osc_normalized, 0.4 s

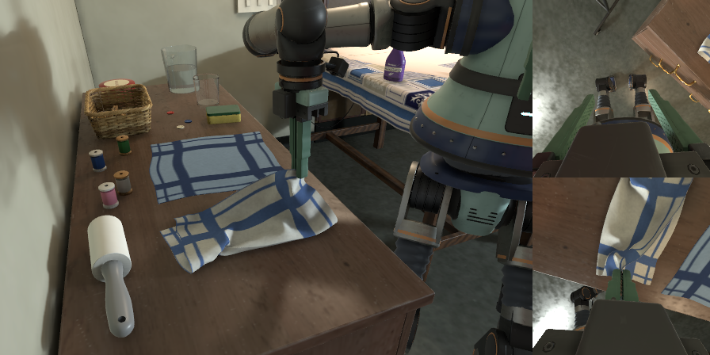R 380 -344 103, 2 3 -100, -54 -84 -4, 2. L 344 -18 257, 0 0 -100, 0 -100 0, 80. Camera 900 -176 398, -80 -35 -50, -40 92 -1

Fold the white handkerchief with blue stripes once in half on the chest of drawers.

[-0.154, -0.021, -0.097, -0.010, 0.010, -0.058, 1.00, 0.000, 0.000, 0.000, 0.000, 0.000, 0.000, -1.00]
